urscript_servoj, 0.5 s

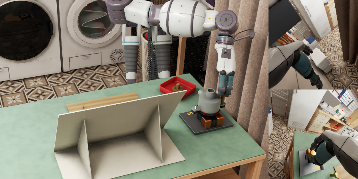R joints 91 3 -78 69 34 -88 81, 850 158 139, 0 0 -100, 95 -31 0, 17, tips 21 39 153, 34 76 154, 9 76 154. L joints 34 46 37 87 49 -95 -27, 572 775 199, 0 0 -100, -100 0 0, 119, tips 21 13 152, 30 -130 154, 6 -130 154. Torso joints 515. Camera 2231 -368 1035, -84 11 -53, 12 99 2
servoj([1.5887, 0.0592, -1.3602, 1.2062, 0.5903, -1.5365, 1.4071]) # right
rq_move(219) # right
set_thumb([0.021, 0.039, 0.153]) # right
set_index([0.034, 0.076, 0.154]) # right
set_middle([0.009, 0.076, 0.154]) # right
servoj([0.5997, 0.8032, 0.6429, 1.5161, 0.8521, -1.6580, -0.4743]) # left
rq_move(0) # left
set_thumb([0.021, 0.013, 0.152]) # left
set_index([0.030, -0.130, 0.154]) # left
set_middle([0.006, -0.130, 0.154]) # left
set_torso([0.515])

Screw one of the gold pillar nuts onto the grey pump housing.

servoj([1.5883, 0.0596, -1.3604, 1.2064, 0.5892, -1.5366, 1.4077]) # right
rq_move(204) # right
set_thumb([0.021, 0.036, 0.153]) # right
set_index([0.034, 0.079, 0.154]) # right
set_middle([0.009, 0.080, 0.154]) # right
